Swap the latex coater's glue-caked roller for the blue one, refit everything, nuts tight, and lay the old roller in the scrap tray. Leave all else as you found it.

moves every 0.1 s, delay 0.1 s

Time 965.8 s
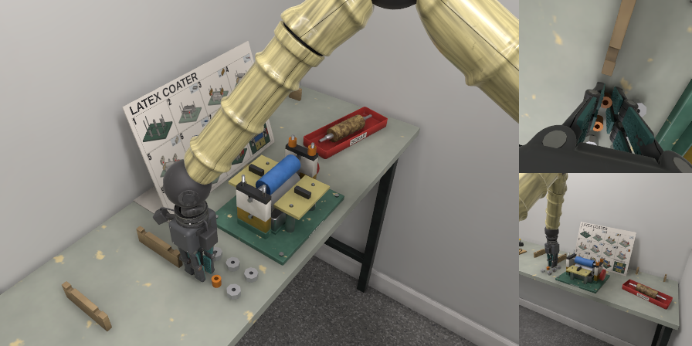C539 R465690406500600500561500579014e545542414

R500452499e522476503
R500449500e524475502
R501449502
R505450507
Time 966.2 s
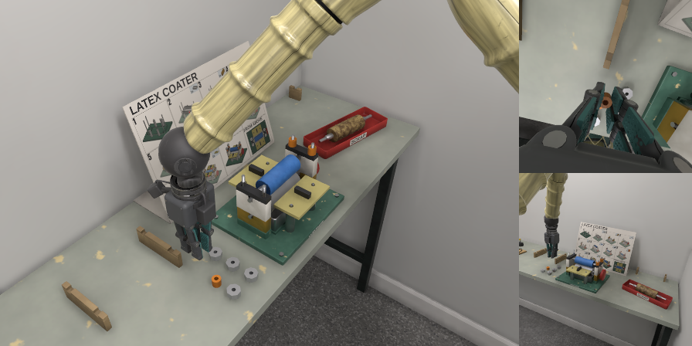C539 R465671406500600500561500579014e554532415

R509451513
R515457521e533481513
R520465529e535485519
R524474535e534489521
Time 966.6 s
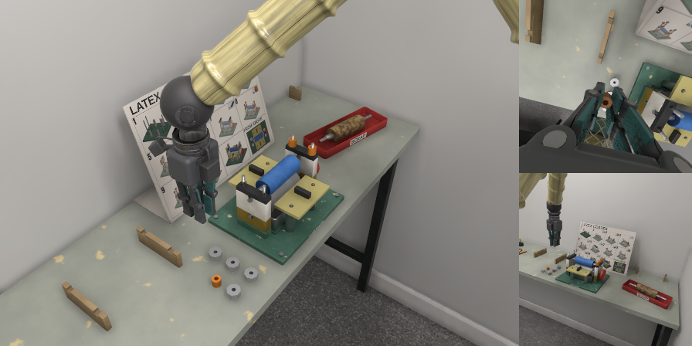C539 R469650411500600500561500579014e567522417

R527482539
R528489540
R528495540
R524503535e523502520
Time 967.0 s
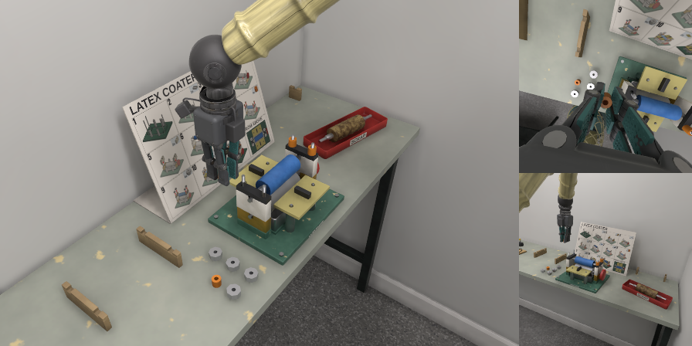C539 R481642427500600500561500579014e582518426

R517511524
R509518513
R503522504
R500519500
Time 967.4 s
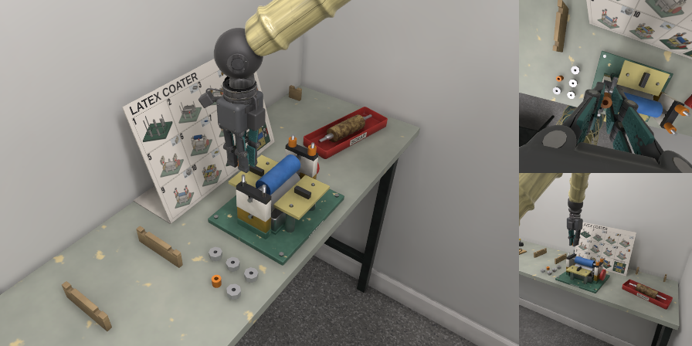C539 R488646439500600499561500579014e588520433

R500513499
R500508499
hold
hold
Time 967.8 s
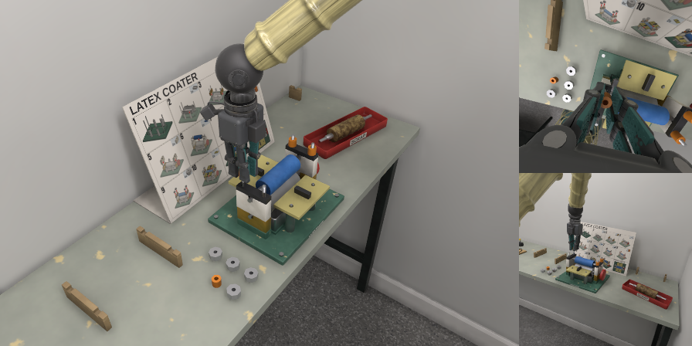C539 R489652439500600500561500579014e584522433

hold
hold
R500508499
R499516499
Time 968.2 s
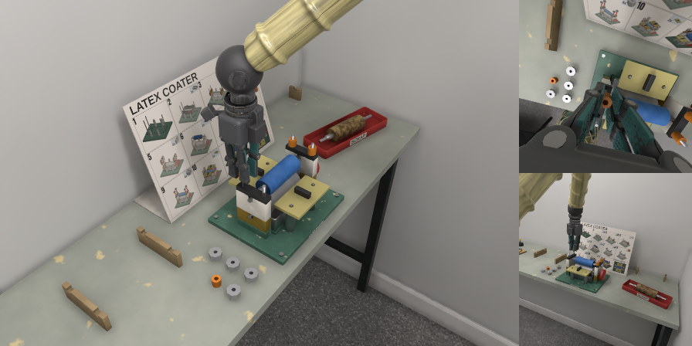C539 R489652439500600500561500579014e584522433

R499517500
R500511500e497506505
R501506500e500504505
hold
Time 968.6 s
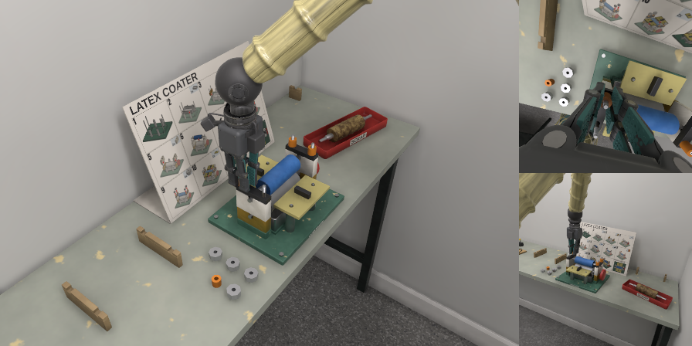C539 R488658439500600500561500579014e581525434

hold
R501502500500500500520
hold
hold
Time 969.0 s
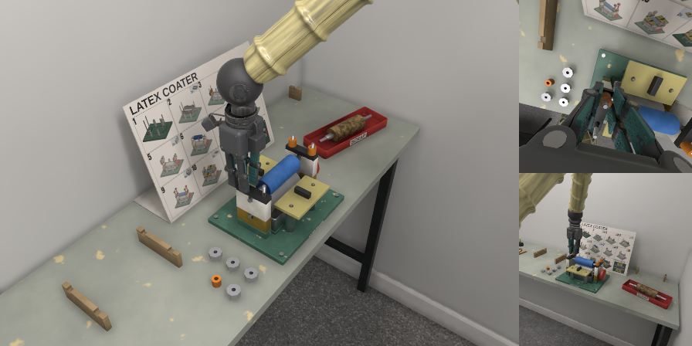C539 R489659439500600500561500579029e582525435

hold
R500496499
R499481499
R498465496
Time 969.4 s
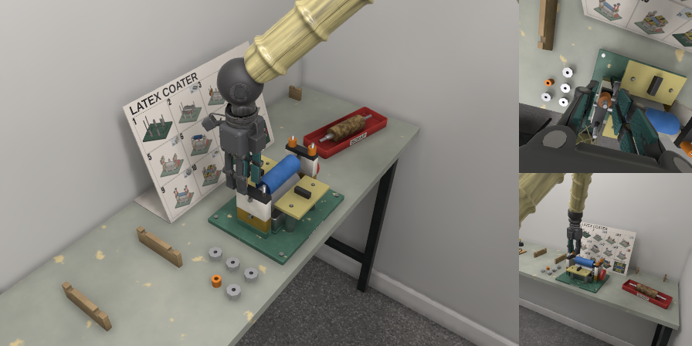C539 R489658439500600500561500579035e582525435

R495460484
R491466471e503485483
R486478458e493488479
R483490451e484491475
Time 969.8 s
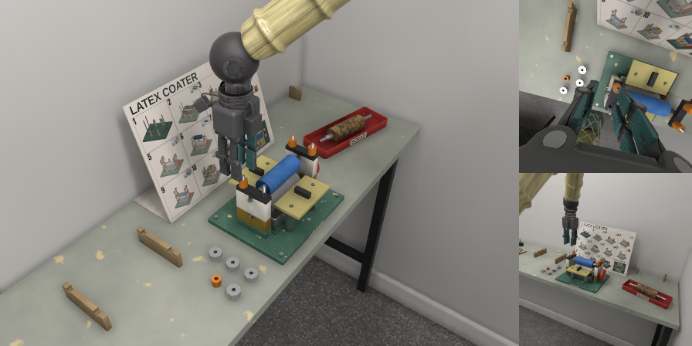C539 R486642430500600500561500579035e586518429

R482501449e478496473
R483512450e474500475
R486527458e470507479
R489539466e467512484
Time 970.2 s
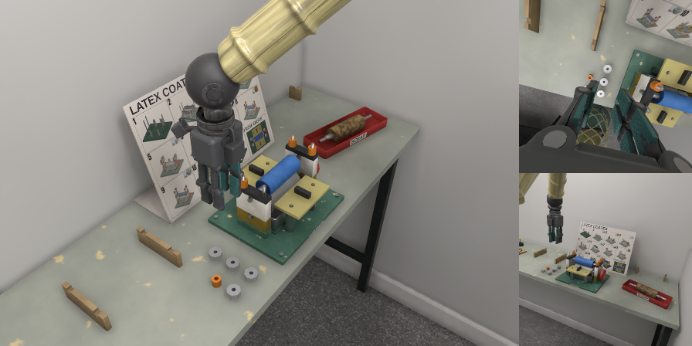C539 R478645409500600500561500579035e577516418

R493549476e467518489
R494552483e467521492
R496554490e468525496
R498552495e471525497
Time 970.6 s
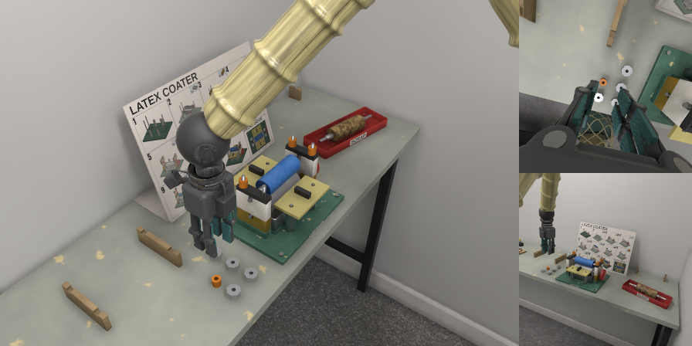C539 R475665399501600500561500579035e562523412

R500543498e477521499
R500530500
R500515500
hold
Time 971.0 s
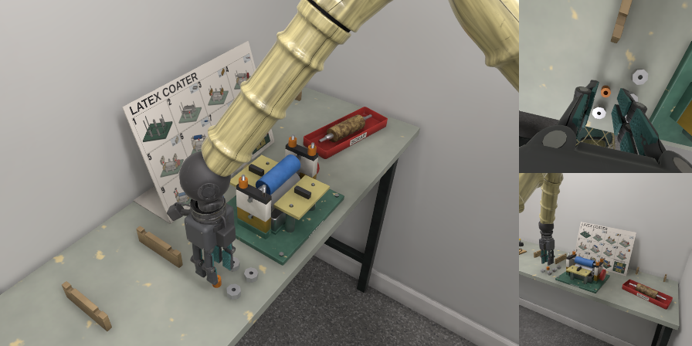C539 R475682398501600500561500579035e552532411

hold
hold
R501510500
R500520500
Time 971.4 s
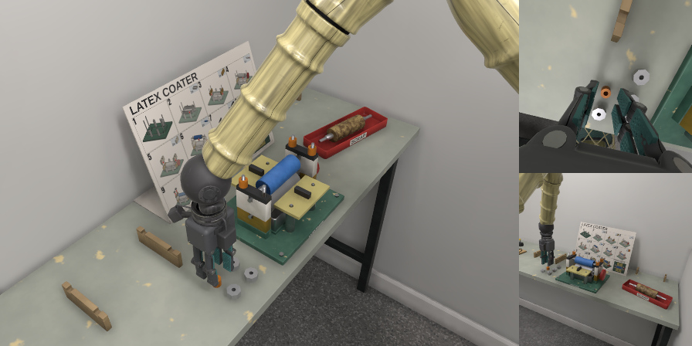C539 R475682398500600500561500579035e551533411

R500522500
R500517501
R501508500
hold
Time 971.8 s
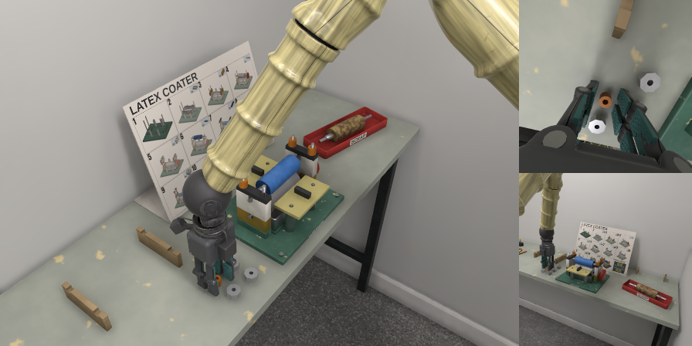C539 R475691398500600500561500579035e547537410

hold
hold
R499500499
hold
R500500500500500500465
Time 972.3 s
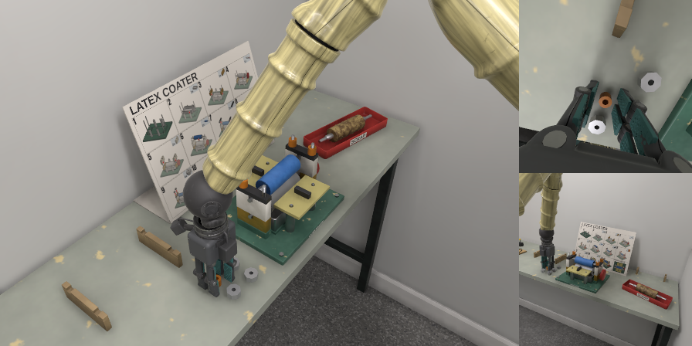C539 R475691398500600500561500579035e546537410

hold
R501500500
hold
R500491500
